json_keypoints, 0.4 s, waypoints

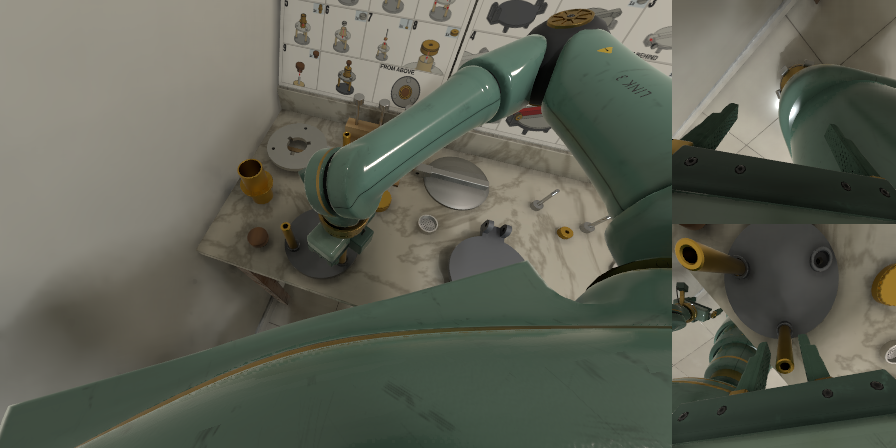R 284 -69 908, 0 0 -100, 59 -81 0, 36. L 118 235 468, 0 0 -100, 0 -100 0, 110. Base. Head -15 64. Camera 127 -16 1351, 42 -11 -90, -26 -97 0
{"right": {"points": [284.0, -69.0, 1028.4, 267.3, -46.0, 908.5, 300.7, -91.5, 908.4]}, "left": {"points": [118.6, 234.7, 588.2, 118.5, 169.7, 468.2, 118.4, 299.7, 468.2]}, "base": [0.0, 0.0, 0.000], "head": [-0.261, 1.116]}

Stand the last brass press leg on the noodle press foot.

{"right": {"points": [289.5, -70.5, 1073.4, 273.1, -47.4, 953.5, 306.5, -93.0, 953.4]}, "base": [0.2, -0.1, 0.000], "head": [-0.261, 1.114]}
